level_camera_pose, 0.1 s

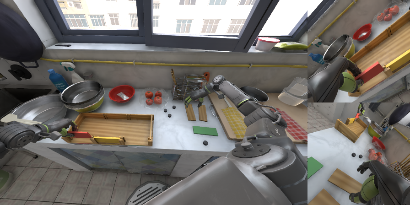R 281 538 504, -2 100 0, -100 -2 6, 69, tips 15 5 124, 23 89 125, 7 89 125, -10 40 66, -21 39 60. L -429 505 270, 0 100 4, -6 4 -100, 3, tips 15 -38 124, 23 -56 125, 6 -55 125, -10 -43 56, -22 -42 51. Base. Head -25 45. Camera 612, 0 71 71, 100 0 0
R570634376498600500400498506069t500500500i500500500m500500500r500500500l500500500 L393626318500600504494504400003t500500500i500500500m500500500r500500500l500500500 B500500500 E500500

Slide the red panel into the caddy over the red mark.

R570634376498600500400498506070l500499500 L393627318500600504494504400000t501475489i499514494m499512494l501501500
